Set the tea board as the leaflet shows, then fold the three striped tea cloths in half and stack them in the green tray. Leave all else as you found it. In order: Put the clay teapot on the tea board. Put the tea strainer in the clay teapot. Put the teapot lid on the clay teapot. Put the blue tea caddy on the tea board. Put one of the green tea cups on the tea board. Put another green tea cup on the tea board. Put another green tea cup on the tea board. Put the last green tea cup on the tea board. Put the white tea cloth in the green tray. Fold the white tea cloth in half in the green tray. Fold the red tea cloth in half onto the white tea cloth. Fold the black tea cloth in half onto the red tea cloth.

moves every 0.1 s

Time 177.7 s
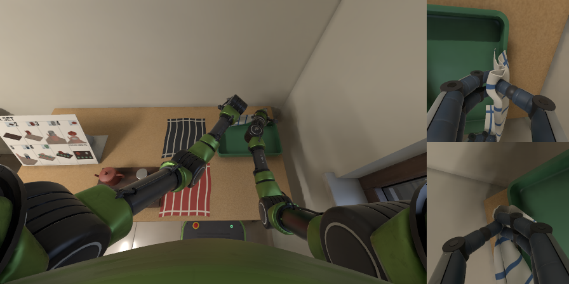C561 R574687395546568558492568427000t500498640i512506645m488509644e555649264 L529687394507599514501486599000t500504640i512491644m488492644e479629295

hold
L499499499
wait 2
R502499499 L501499499
R504499500 L504500500
R509500501 L508500501
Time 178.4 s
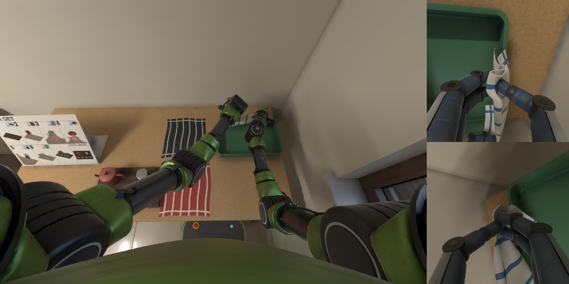C561 R575687395546568558492568427000t500498640i512506645m488509644e555649264 L530687395507599514501486599000t500504640i512491644m488493644e479629296

R512501502 L512500502
R516502502 L515501502
R517503502 L517503502
R515506501 L514507500501500500500
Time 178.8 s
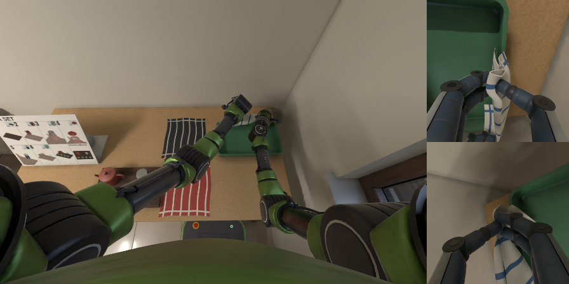C561 R580688396546568557492568427000t500498640i512506645m488509644e556649265 L535688396507599514502486599000t500504640i512491644m488493644e483626298

R510510499 L509511498502500500500
R502514495 L502514495504500500500
R496515492501500500500 L495514492505500500500
R491513489502500500500 L490513489506500499500
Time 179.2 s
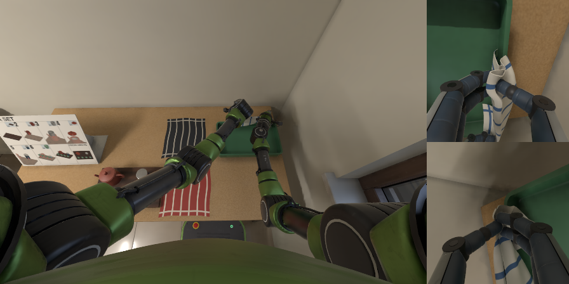C561 R581693395546568558492568427000t500498640i512506645m488509644e556649265 L536692394506598518502482598000t500504640i512491644m488493644e484625297

R488511488502499500500 L487511487505500499500
R487510487502499501500 L486510486505500500500
R487510486502499501500 L486509486505500500500
R488510486 L487510485505500500500
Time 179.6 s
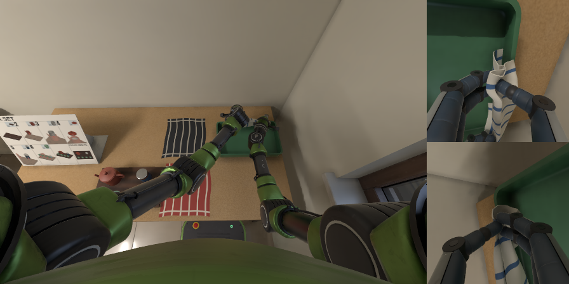C561 R577696391544567560492569429000t500498640i512506645m488509644e556650262 L532696391507597524502476597000t500504640i512491644m488493644e480632291

R489510486 L488511485504500500500
R489510485 L489512485504500500500
R490511485 L489512485504500500500
R491511485 L490511484504500500500
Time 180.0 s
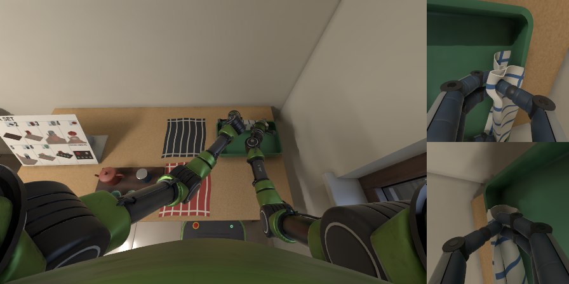C561 R574700387544567560492570429000t500498640i512506645m488509644e556650258 L529700386506596528502472596000t500504640i512491644m488493644e476637285

R492511484 L491511484503500500500
R493511484 L492511484503500500500
R494509485 L494510485
R495508487 L494509486502500500500
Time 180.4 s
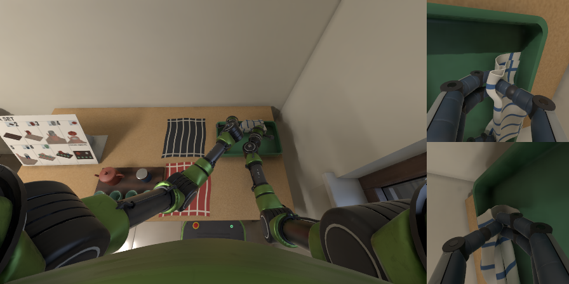C561 R572703382544567560492570429000t500498640i512506645m488509644e556651255 L527703382506595531502469595000t500504640i512491644m488493644e472641279

R496507489 L496507488502500500500
R497505492 L496505491
R498504494 L497503493
L498502496
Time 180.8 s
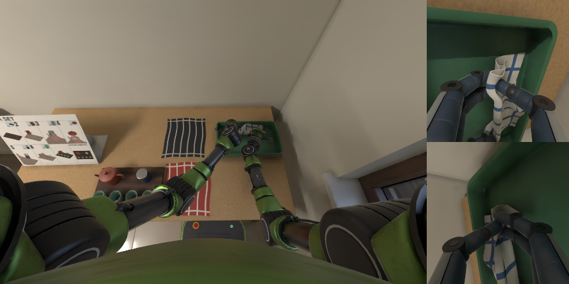C561 R571705380544567560492570429000t500498640i512506645m488509644e556651253 L526705379506594532502468595000t500504640i512491644m488493644e471643276

hold
hold
hold
R499501497500500501500 L499501497502500500500
R500503494500499502500 L499504494
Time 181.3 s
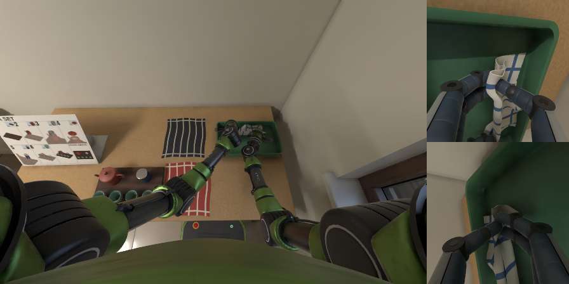C561 R571706379544567560491570429000t500498640i512506645m488509644e556651252 L526706378506594533502467594000t500504640i512491644m488493644e471643276

R500506490500499504500 L499508489504500501500
R501508486499498505500 L500511486505500501500t500485492i500517492m500515493
R500508484499498506500t500511494i500487494m500488495 L499514483506500501500t500489496i500513495m500511495
R500505484498498506500t500496502i500500499m500499500 L500513482506500501500t500491497i500511496m500509496
